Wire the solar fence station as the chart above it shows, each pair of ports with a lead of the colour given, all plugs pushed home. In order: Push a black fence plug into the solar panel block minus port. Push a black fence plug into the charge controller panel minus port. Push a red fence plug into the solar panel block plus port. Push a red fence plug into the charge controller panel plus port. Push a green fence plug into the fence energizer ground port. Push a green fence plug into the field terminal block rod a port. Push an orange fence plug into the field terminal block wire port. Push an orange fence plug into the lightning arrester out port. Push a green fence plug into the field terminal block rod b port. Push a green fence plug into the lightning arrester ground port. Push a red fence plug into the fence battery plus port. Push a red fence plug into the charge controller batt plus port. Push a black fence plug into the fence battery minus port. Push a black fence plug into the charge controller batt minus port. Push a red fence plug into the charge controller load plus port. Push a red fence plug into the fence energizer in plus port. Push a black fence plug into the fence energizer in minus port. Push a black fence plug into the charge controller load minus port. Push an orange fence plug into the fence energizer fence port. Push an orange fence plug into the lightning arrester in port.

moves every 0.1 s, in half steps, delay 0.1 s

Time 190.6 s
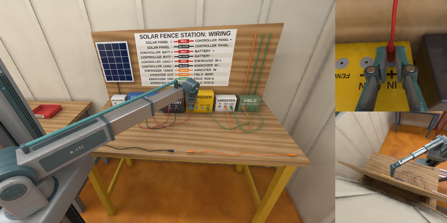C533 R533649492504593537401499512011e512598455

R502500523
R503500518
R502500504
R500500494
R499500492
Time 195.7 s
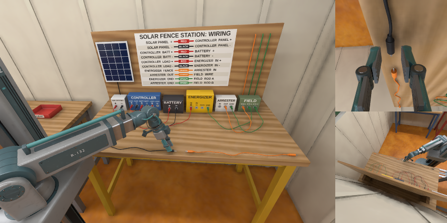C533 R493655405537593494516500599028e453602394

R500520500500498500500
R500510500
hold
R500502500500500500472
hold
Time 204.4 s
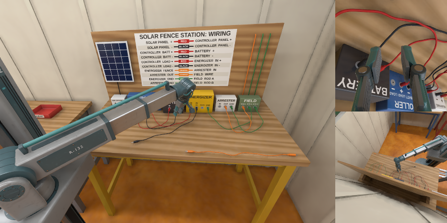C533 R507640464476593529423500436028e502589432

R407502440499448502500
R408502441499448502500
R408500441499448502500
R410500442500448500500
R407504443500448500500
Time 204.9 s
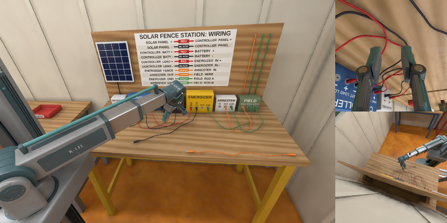C533 R488640452467593518452500412028e488590426

R406506441500448500500
R403506441499448502500
R403504441499448502500
R404504443499448502500
R406508444500448500500
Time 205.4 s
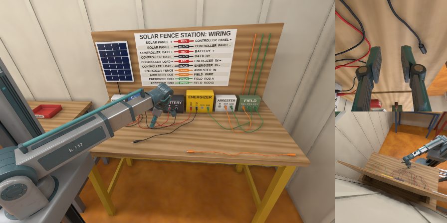C533 R468641440463593505486500401028e473591420

R410514445500448500500
R419526450500450500500
R434540457499454502500
R455542470499466502500
R476528482500480500500
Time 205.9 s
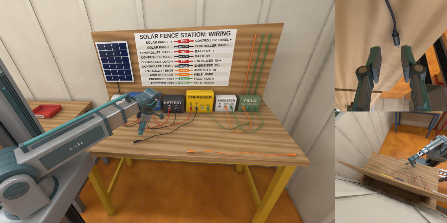C533 R452646430463593492521500402028e456594416

R491514492500490500500
R497504497
hold
hold
R487520497500498500500
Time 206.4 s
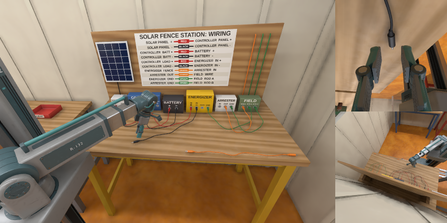C533 R450649428464593489527500404028e453597416

R474538494500494500500
R471550491500492500500
R475548492
R487540494
R494532498
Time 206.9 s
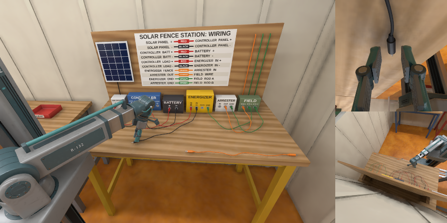C533 R445656427464593488531500405028e449603415

hold
hold
R500504500
R500502500500500500472
hold
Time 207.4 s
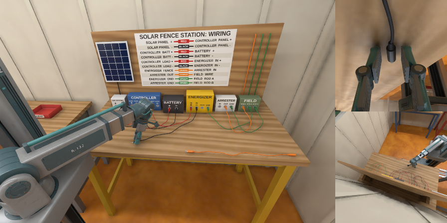C533 R445659427464593488531500405028e448606415

hold
hold
hold
hold
hold
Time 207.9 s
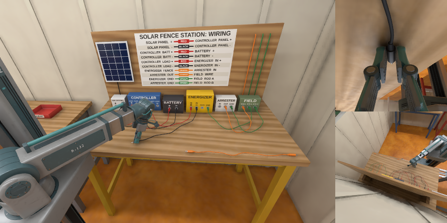C533 R445660427464593488531500405012e448606415

hold
R502470504500510500500
R504440511500522500500
R509420521500536500500
R514420530500544500500
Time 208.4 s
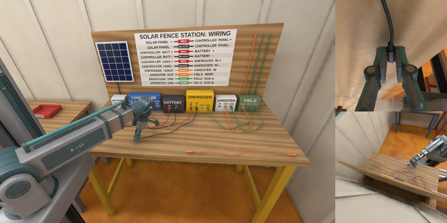C533 R445654428464593491524500403011e449603414

R518438541500550500500
R521458552500552500500
R523478559500552500500
R525488566500552500500
R527496567500552500500
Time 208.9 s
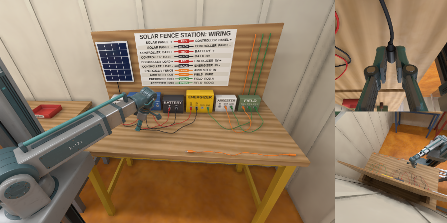C533 R449644437463593503490499401011e453593416

R526498569502552501500
R527500567502552501500
R527500567502552501500
R528500566500550500500
R527500567500550500500
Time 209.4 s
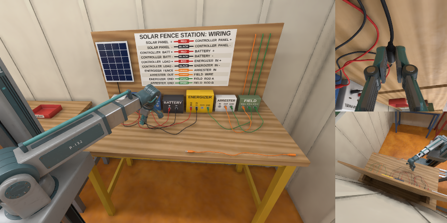C533 R455643451466593516455499411011e457593422

R527500567501552498500
R527500567501552498500
R525498566501552498500
R525498566500552500500
R525496566500552500500
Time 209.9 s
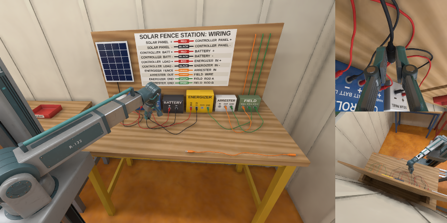C533 R460643463473593526429500430011e458593429

R525496566500552500500
R525496566501550498500
R525498566501550498500
R525502566501550498500
R526504569502552501500
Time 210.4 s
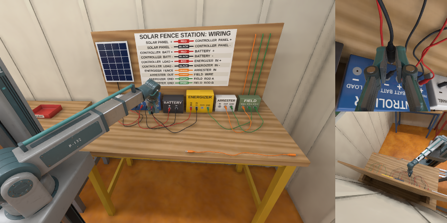C533 R466643478486593534407500463011e458592437

R525510573502552501500
R521516578500552500500
R518524578500548500500
R512530576501544498500
R508530562501534498500
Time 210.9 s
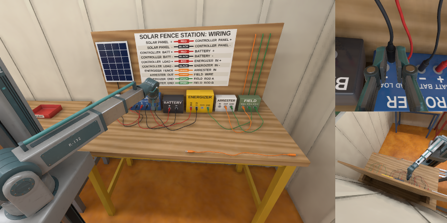C533 R470645491497593537400499494011e457594450

R505526546500526500500
R502518528500516500500
hold
hold
hold
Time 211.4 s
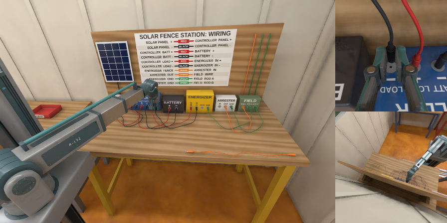C533 R471650500504593537401500512011e455598458

hold
R503498505
R505498510
R507498514
R506498515
R504498517
R504498517
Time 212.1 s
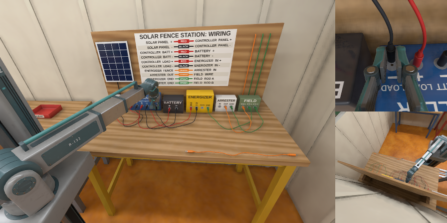C533 R472650502504593537401500512011e455598460

R502500513
hold
hold
hold
R502500510
R503500515
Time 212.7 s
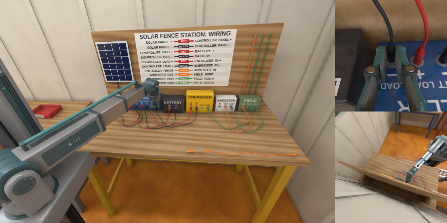C533 R472650504504593537401499512011e456598462

R503500524
R503500524
R505502522
R503502518
R502500504
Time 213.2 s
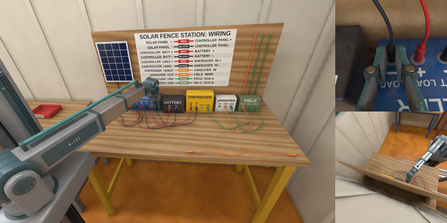C533 R472650506504593536401499512011e456598465

R501500496
R501500493
hold
hold
R500498494500500500516
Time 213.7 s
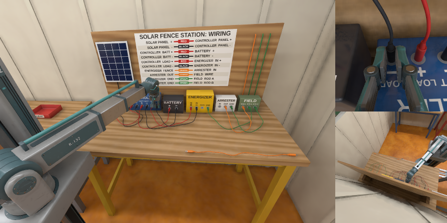C533 R472650506504592538401500512011e456598464

hold
hold
hold
hold
hold
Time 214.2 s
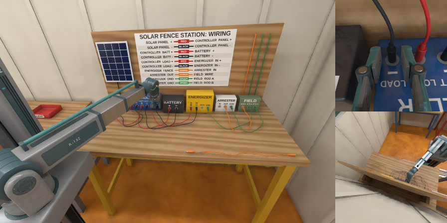C533 R472650505504592538401500512028e456598463

R500490487500496500500
R498470465500492500500
R503452434500482500500
R513442407500472500500
R530452390500462500500
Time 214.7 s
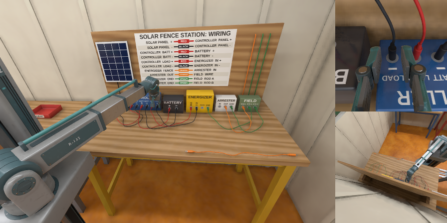C533 R473645499502592538400500506027e457595459

R548470381500454500500
R559488380500450500500
R565498382500448500500
R567502386500448500500
R569502388500448500500
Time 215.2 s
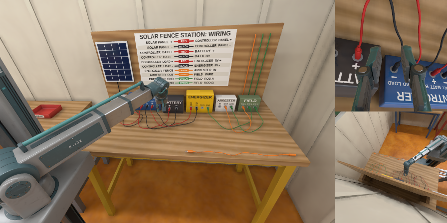C533 R483640476490592537403500474027e469589438

R570502386498450499500
R571502385498450499500
R571504382498448499500
R571506382499448502500
R572506383499448502500
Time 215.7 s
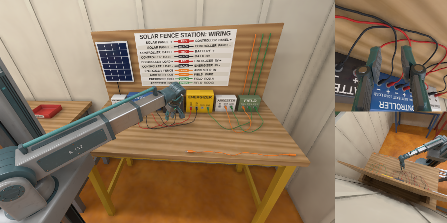C533 R496640455479593532417500445027e487590421

R571504385499448502500
R571502385498448499500
R568502385498448499500
R567504384500450500500
R568506385500450500500
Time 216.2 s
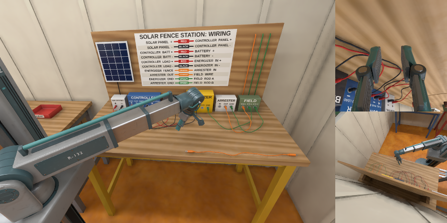C533 R511641429468593521445500417027e505590406

R567510386500448500500
R567518389498448499500
R558528400498452499500
R547542419498460499500
R531540445499470502500
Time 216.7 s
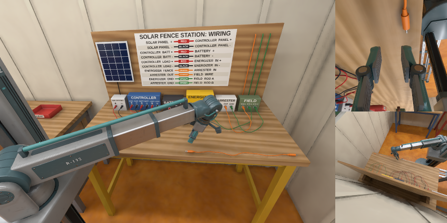C533 R524645407463593509477500403027e521593393

R517528470
hold
hold
hold
hold
R489520504500496500500
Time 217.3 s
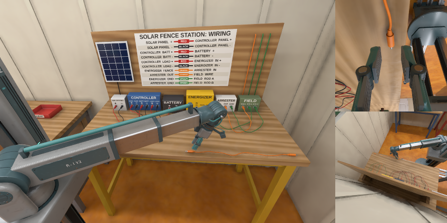C533 R527649402462592505487500401027e525597389

R478538505500494500500
R475548505500492500500
R481546504
R489538504
R496530502
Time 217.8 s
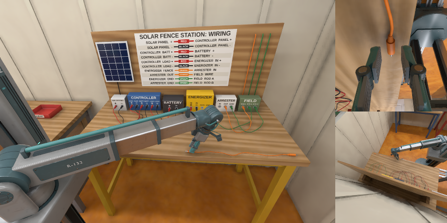C533 R524656403462592503490500400027e522603391

hold
R498510499
hold
R500502500501500498472
R500500500
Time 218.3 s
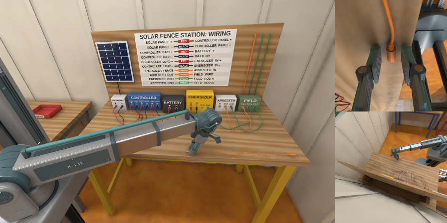C533 R523659403462592503491500400028e522606391

hold
hold
hold
hold
hold
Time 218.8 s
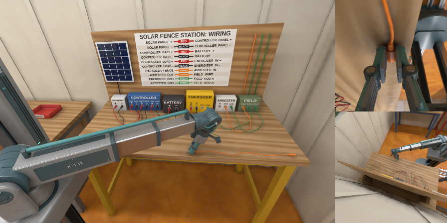C533 R523659403463593504491500400012e521606390

hold
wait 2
R502470507499508502500
R506442518499518502500
R511420533500532500500
R518420547500540500500
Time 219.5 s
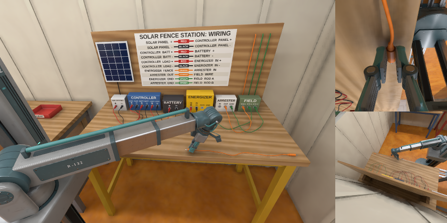C533 R524656404462592505487500401011e522603391

R524438562500546500500
R529460574500548500500
R534480584500550500500
R539492588500550500500
R537496589500550500500
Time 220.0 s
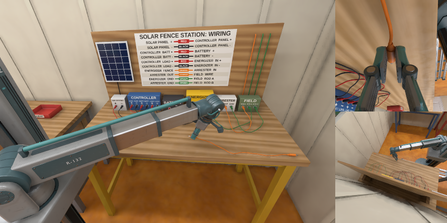C533 R528644416466593516457499410011e525593397

R534498589500550500500
R536498591501550498500
R538496592501550498500
R538496592503550500500
R537496589502550501500
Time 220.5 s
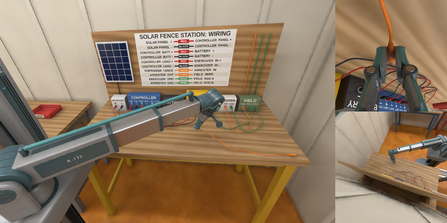C533 R535644432472593525431499427011e528592408

R534496589500548500500
R534494589500548500500
R535496592501550498500
R533500594501550498500
R533500594501550498500
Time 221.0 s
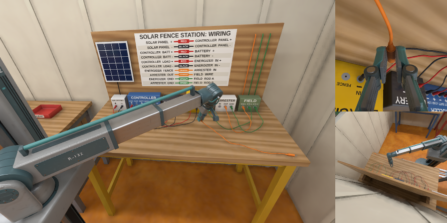C533 R544643452484593534409499458011e531591421

R532500595500550500500
R532506598500550500500
R533514601500548500500
R525526594501542498500
R518530584501536498500
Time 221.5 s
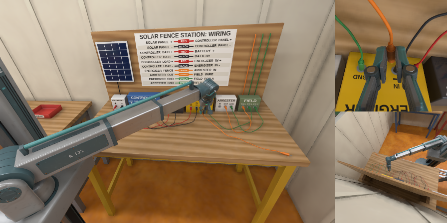C533 R550643470495593537401499489011e531592437

R511532564501528498500
R507528548500520500500
R502518528500512500500
R501508514
hold
